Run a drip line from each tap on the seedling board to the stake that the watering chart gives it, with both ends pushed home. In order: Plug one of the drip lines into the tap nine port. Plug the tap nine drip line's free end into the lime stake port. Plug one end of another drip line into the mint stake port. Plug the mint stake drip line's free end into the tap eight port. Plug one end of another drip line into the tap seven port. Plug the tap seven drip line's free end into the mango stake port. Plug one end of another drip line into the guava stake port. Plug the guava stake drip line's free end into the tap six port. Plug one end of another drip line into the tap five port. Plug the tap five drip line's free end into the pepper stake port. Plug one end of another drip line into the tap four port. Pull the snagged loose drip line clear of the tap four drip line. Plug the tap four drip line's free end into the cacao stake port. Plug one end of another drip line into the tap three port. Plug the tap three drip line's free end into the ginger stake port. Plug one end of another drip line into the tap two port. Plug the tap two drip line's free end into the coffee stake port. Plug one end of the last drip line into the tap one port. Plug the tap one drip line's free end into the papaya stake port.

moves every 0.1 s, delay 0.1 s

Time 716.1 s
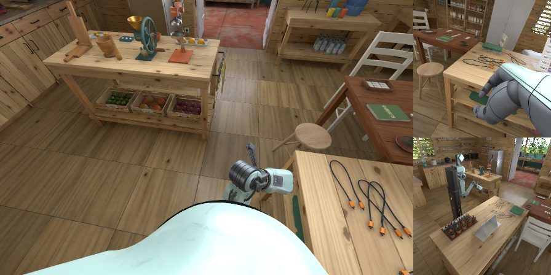C553 R564657317515591538598492480010t519535648i521576650m508552590r487548580e499667239

B508500500
B502500498
B500500494
B500500489
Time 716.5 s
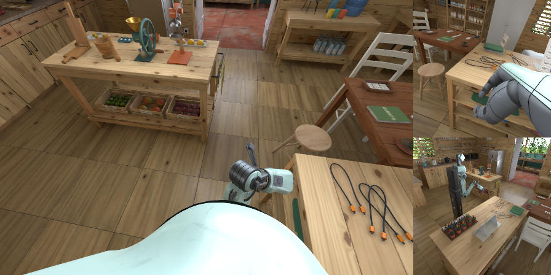C553 R564657317515591538598492480010t519535648i521576650m508552590r487548580e499667241

B500500484
B500500478
B501500474
B501500470
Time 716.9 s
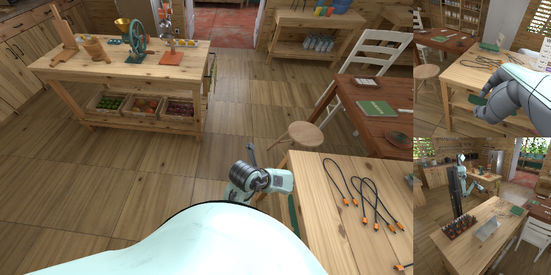C553 R564657317515591538598492480010t519535648i521576650m508552590r487548580e499667241

R501500500 B501500465
B501500461
B501500457
B501500453
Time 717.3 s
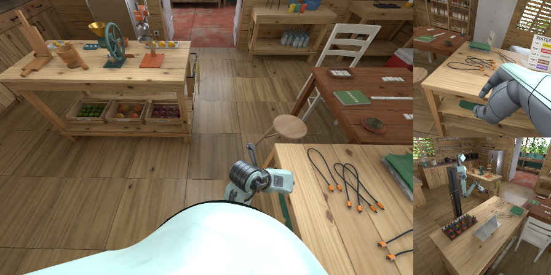C553 R564657317515591538598492480010t519535648i521576650m508552590r487548580e499667241

B502500449
B502500446
B501500443
B501500440
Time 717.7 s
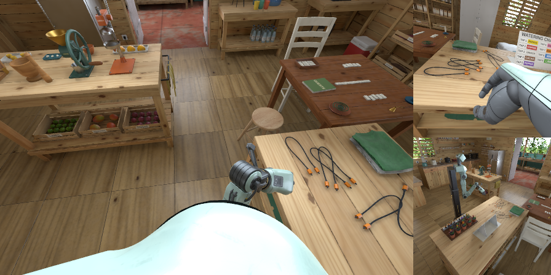C553 R564657317515591538598492480010t519535648i521576650m508552590r487548580e499667241

B502500438
R500500499 B502500436
R501500500500501500500 B502500434
B502500433
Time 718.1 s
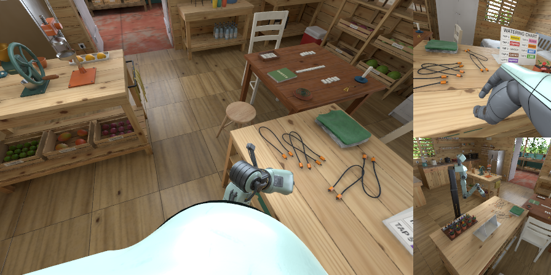C553 R565657317515591538598492480010t519535648i521576650m508552590r487548580e499667241

R500500500 B502500432
B502500431
B502500430
B502500430
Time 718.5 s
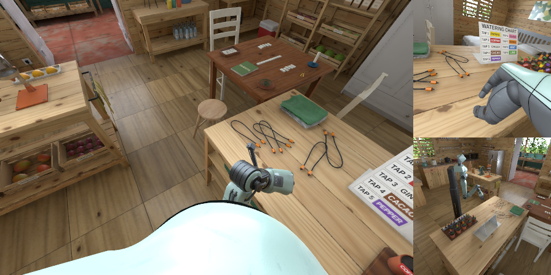C553 R565657317515591538597492479010t519535648i521576650m508552590r487548580e499667241

B502500431
B502500431
B502500432
B502500434
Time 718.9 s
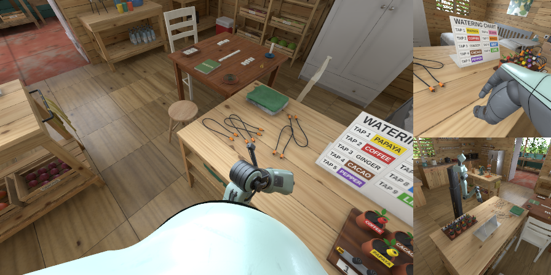C553 R565657317515591538597492479010t519535648i521576650m508552590r487548580e499667241

B502500436
B502500438
B502500440
B502500442
